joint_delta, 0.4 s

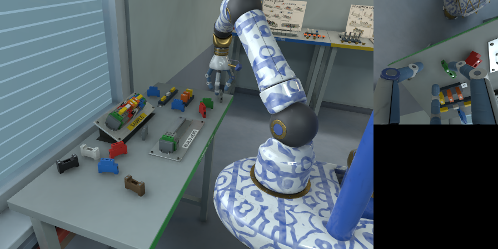R joints 45 42 -29 78 20 65 -107, 302 -487 89, -1 0 -100, 86 52 -1, 58, tips 0 -37 146, 32 18 147, -32 18 147. Torso joints 508. Base. Camera 185 648 551, 19 -85 -49, -97 -23 4

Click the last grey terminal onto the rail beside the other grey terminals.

R597626495285537587585499t500500500i500500500m500500500 B500500500
